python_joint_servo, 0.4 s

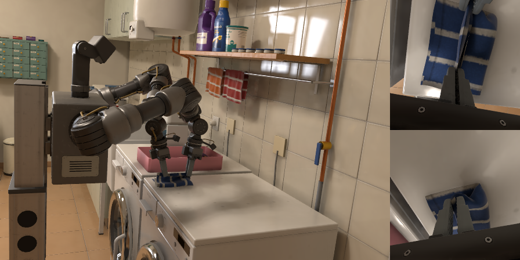R joints 113 -17 -124 69 -62 42 -2, 513 57 891, -14 -5 -99, 0 -100 5, 8. L joints 117 4 -110 131 -65 -4 34, 407 56 893, 24 -5 -97, 0 -100 5, 3. Torso joints 636. Base. Camera -55 -1429 1375, 36 92 -18, 93 -35 8
right.servo_j([1.975, -0.300, -2.163, 1.209, -1.077, 0.741, -0.043])
right.gripper.move(0.008)
left.servo_j([2.036, 0.076, -1.923, 2.284, -1.134, -0.071, 0.599])
left.gripper.move(0.003)
torso.move(0.636)
base.move(0.000, 0.000, 0.000)

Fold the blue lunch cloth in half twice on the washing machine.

right.servo_j([1.944, -0.345, -2.173, 1.154, -1.068, 0.741, -0.038])
right.gripper.move(0.004)
left.servo_j([2.001, 0.127, -1.952, 2.328, -1.131, -0.132, 0.583])
left.gripper.move(0.005)
